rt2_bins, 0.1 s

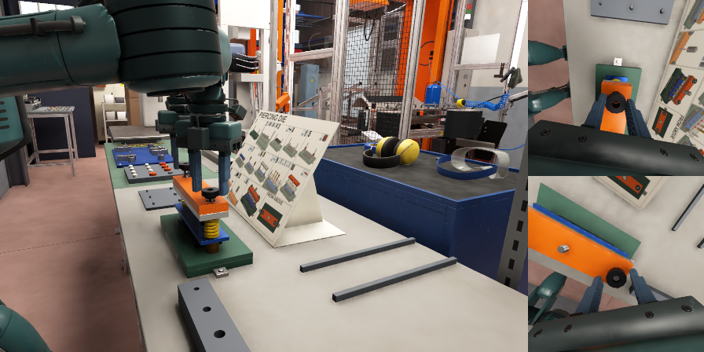R 445 -97 156, 0 0 -100, 66 -75 0, 46. L 447 92 162, 0 0 -100, 99 -14 0, 33. Base. Camera 258 -681 337, 44 86 -25, 89 -45 1

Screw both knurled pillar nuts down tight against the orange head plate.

0 128 128 126 128 128 128 149 128 128 127 128 128 128 209 128 128 128
